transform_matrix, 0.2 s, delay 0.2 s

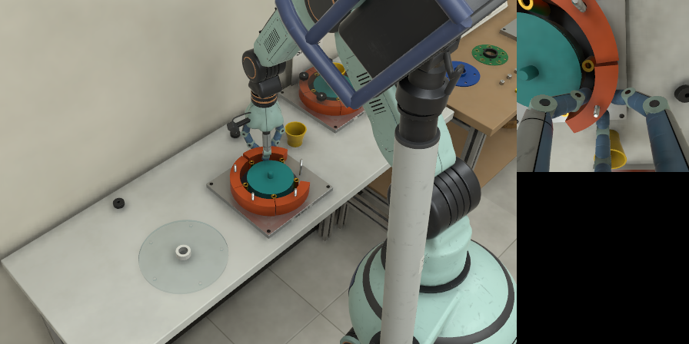R 433 -119 885, -5 3 -100, 70 -71 -6, 24, tips 0 -24 146, 16 9 145, -16 9 145. Base. Camera -211 755 1932, 42 -55 -72, -79 -61 1
matrix: 0.712 0.701 -0.046 0.433 0.702 -0.711 0.033 -0.119 -0.010 -0.055 -0.998 0.885; gripper: 0.024; thumb: 0.000 -0.024 0.146; index: 0.016 0.009 0.145; middle: -0.016 0.009 0.145
base: 0.000 0.000 0.000

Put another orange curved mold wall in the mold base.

matrix: 0.712 0.701 -0.045 0.434 0.702 -0.711 0.033 -0.118 -0.009 -0.055 -0.998 0.882; gripper: 0.009; thumb: 0.000 -0.011 0.141; index: 0.013 0.001 0.142; middle: -0.012 0.000 0.142
